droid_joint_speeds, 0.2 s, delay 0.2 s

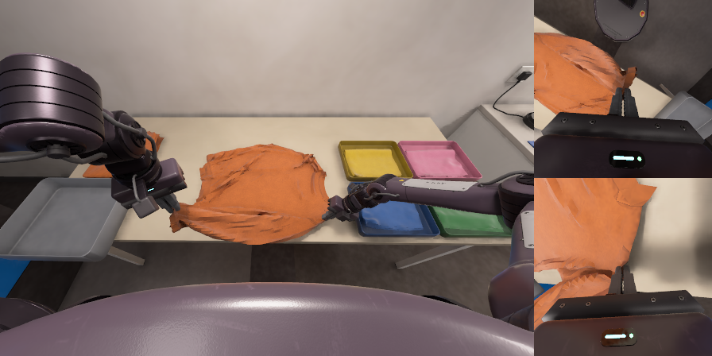R joints 72 50 -124 80 -26 19 -40, 445 -253 45, 1 47 -88, -28 -85 -45, 2. L joints 140 60 -122 141 -79 25 12, 322 203 400, -1 0 -100, -42 91 0, 3. Torso joints 889. Base. Head 0 55. Camera 126 -17 793, 57 1 -82, 0 -100 -1

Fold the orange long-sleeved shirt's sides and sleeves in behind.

[0.07, -0.24, -0.14, -0.24, 0.10, 0.15, 0.15, 1.00, -0.02, 0.00, -0.01, -0.01, 0.01, -0.02, -0.01, 1.00, 0.005, -0.065, -0.028, 0.03, 0.00, 0.00]
